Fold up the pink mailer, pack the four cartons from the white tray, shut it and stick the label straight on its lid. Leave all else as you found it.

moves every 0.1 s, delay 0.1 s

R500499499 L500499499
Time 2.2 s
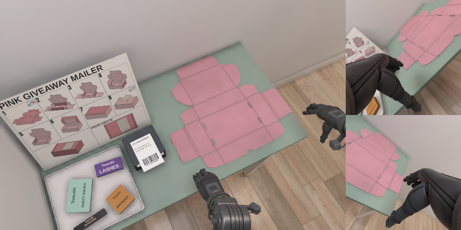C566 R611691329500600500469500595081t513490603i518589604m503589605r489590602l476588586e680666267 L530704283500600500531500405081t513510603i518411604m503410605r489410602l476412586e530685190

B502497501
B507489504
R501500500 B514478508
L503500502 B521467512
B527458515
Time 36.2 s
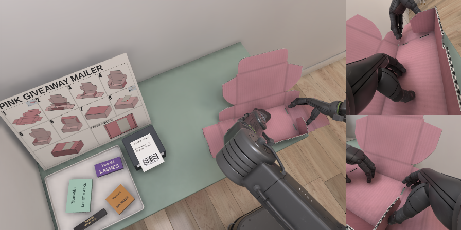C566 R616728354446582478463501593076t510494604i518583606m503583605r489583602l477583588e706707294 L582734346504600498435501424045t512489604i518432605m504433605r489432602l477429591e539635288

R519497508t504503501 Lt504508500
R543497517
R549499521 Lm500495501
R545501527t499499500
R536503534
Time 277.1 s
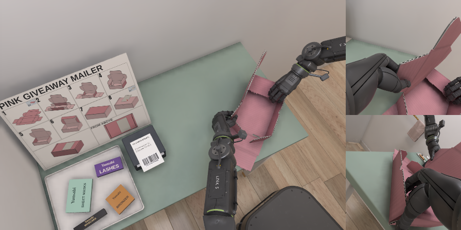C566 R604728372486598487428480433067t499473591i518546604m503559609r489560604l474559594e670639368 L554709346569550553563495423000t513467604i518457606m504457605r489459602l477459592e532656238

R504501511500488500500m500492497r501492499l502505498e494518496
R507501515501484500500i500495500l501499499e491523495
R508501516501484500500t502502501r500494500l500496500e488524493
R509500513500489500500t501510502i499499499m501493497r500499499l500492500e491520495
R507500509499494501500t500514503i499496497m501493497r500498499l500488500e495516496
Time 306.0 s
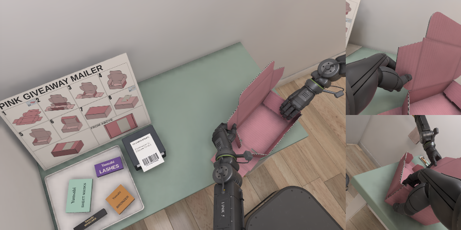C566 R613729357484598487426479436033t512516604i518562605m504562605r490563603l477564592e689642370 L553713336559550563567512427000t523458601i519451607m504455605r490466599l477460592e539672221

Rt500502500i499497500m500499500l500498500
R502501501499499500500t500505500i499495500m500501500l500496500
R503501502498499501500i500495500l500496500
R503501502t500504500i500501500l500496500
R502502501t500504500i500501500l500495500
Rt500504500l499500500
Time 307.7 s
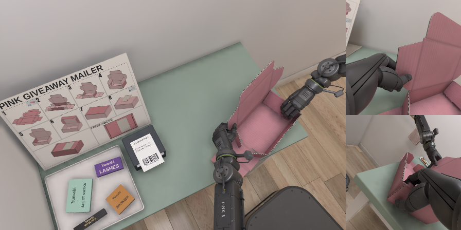C566 R614730357483597485427477436020t513526604i518558605m503560605r490561602l477560592e690644370 L553713337559550563567512427000t523458601i519451607m504455605r490466599l477460592e539672221

Rt505534481m500491497r500495499l500496499
Rt505534481i500479492m500490497r500495499l500496499
Rl500495499
hold
hold
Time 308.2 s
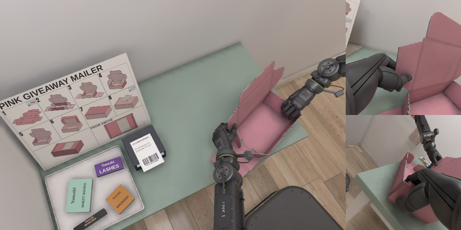C566 R614730357483597485427478436015t513528603i520555605m503557604r490559601l477558591e690644370 L553713337559550563568512427000t523458601i519451607m504455605r490466599l477460592e539672221

R499502499
R499503499501501500500
R499504500
R499504500
R499505500500501499500
R499506500
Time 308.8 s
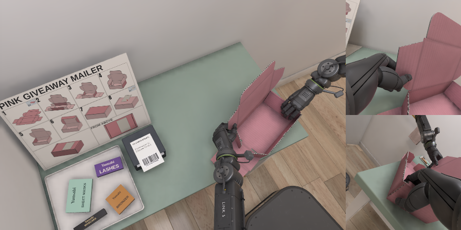C566 R614731357483598486426478436015t513528603i520555605m503557604r490558601l477558591e690644370 L553713337559550563567512427000t523458601i519451607m504455605r490466599l477460592e539672221

hold
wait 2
R500505500
R500503501499501500500
R500502501499501501500
R500500501
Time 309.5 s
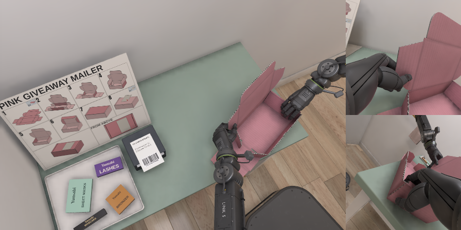C566 R614731357484598486426479436015t513528603i520555605m503557604r490558601l477558591e689644370 L553713336559550563567512427000t523458601i519451607m504455605r490466599l477460592e539672221

R500499501499501502500
R500498500
R500498500498501501500
hold
hold
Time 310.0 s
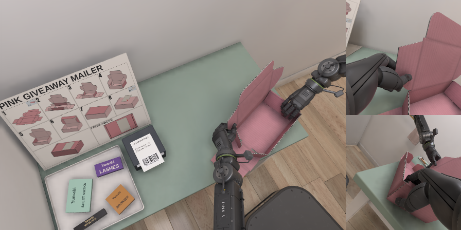C566 R614730358482597485426476436015t513528603i520555605m503557605r490559602l477559591e691645370 L553713337559550563568512427000t523458601i519451607m504455605r490466599l477460592e539672221

hold
hold
Rt504533481m501491496r501495499
R500500500500501501500
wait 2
R501500500497500503500i496479491m500492497
R501499500495499506500
Ri498480492l500495500
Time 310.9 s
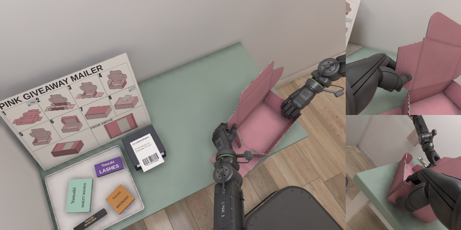C566 R614730358481597483427474437015t512529603i516555605m504557605r490559602l477559592e691645370 L553713336559550563568512427000t523458601i519451607m504455605r490466599l477460592e539672221

Ri502481493
R499499500499501502500
hold
hold
hold
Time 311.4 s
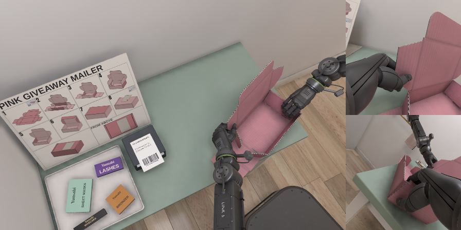C566 R614730358477595480429470437015t512529603i517555605m504557605r490559602l476559592e693648369 L553713336559550563568512427000t523458601i519451607m504455605r490466599l477460592e539672221

Rt499510500i502491500m499490500r499491501l500489500
Rt500511500i502492500r499489499l501487498
R500500500
Rt501517497r500493498l503491498
Rt501517497i500495499m500493498
Rt501516497i500494499m500492498
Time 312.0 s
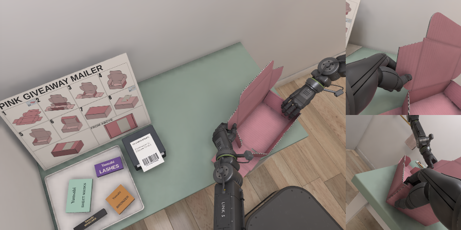C566 R613730357477595480429470437017t510524607i519552606m502554607r489555603l476555593e692648369 L553713337559550563567512427000t523458601i519451607m504455605r490466599l477460592e539672221

Ri500493499m500491498l502492498
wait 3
R501501501t504528491i497487495m502489495r501495498l501496499 L502507500
R501500501500501500500t506542481i496479491m502485493r501493497 L503507501
R501499501500501499500t509552469i497473486m502482490r501491497l502495499 L504507501
R501498500501501499500i495474487m502482491
R500496500501501499500t508550470r501492497
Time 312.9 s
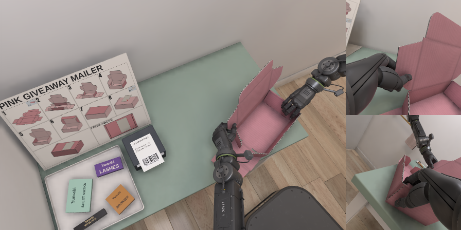C566 R613730358478596480429470437013t511525607i522549606m501552607r489553603l476555592e692647369 L553713337559550563568512427000t523458601i519451607m504455605r490466599l477460592e539672222

R500494500t509550470
R500495500500501500500r501491497l501495499
hold
hold
hold
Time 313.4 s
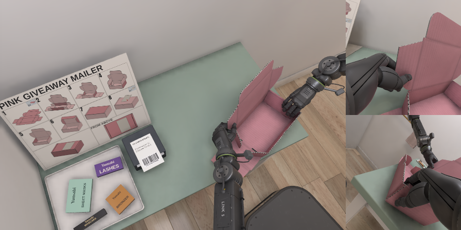C566 R613728358480596482428473436012t511526607i519550606m505551607r489553603l476554592e692645370 L553713337559550563568512427000t523458601i519451607m504455605r490466599l477460592e539672222

R501501500500500501500t508547474i497476489m499484492
R501502500t506542479i497480491m498485493r501492497
R501502500t505538483i498482493m498487494r501493497
R500502500t505535486i497484494m499488495
Rt504533487i496486494m501489495r501494498
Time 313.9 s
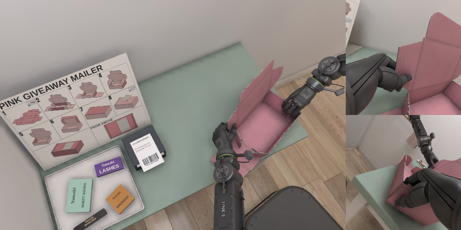C566 R613729357480596482428473436013t511525607i522549607m503551607r489553603l476554592e692645370 L553713337559550563568512427000t523458601i519451607m504455605r490466599l477460592e539673222

Rt504532488i496487495m501490496r501495498l501497499
Rt505531489
Rt505530489m500491496
Rt504530490i499488496r501496498l501498500
Rt504529490
hold
Rt505529491r500497499l501497499
Rm501492497
Ri499489496
Rt505529491l501498500
Rt505533488i499487495m501490496
R501500501498500502500t508544478i498480491m501487494r500495498l501497499
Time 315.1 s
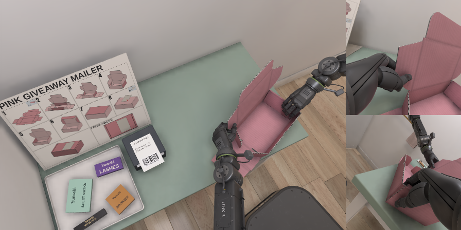C566 R613729358480596482428473436014t510524607i518550607m503551608r489553603l476554592e692646370 L553713337559550563568512427000t523458601i519451607m504455605r490466599l477460592e539672222

R501500501495500504500t509551470i497476488m501484492r500494498l501496499
R501501501494500506500t509551469
R501500501493501506500t510550470i497476488r501493498
R501500501493501507500m503485493
R501500501493501507500l501495499
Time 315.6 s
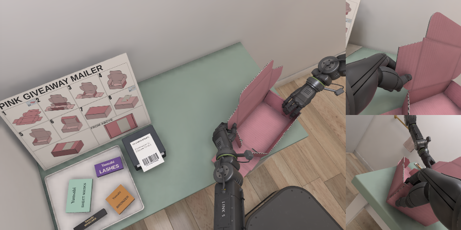C566 R614729358475594475430465438012t510526606i519549606m501551607r489553603l476555592e693649369 L553713337559550563568512427000t523458601i519451607m504455605r490466599l477460592e539672222

R501500501493501507500
R501500501493501507500
hold
hold
hold
